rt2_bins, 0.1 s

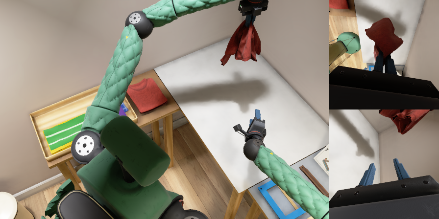R 686 -117 330, 83 48 -28, 34 -4 94, 50. L 922 116 573, 0 0 -100, 87 -50 0, 7. Base. Camera -186 -426 1620, 41 40 -82, 67 -75 -4

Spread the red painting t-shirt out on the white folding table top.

0 132 130 127 137 131 130 140 127 128 129 128 128 120 245 128 128 128
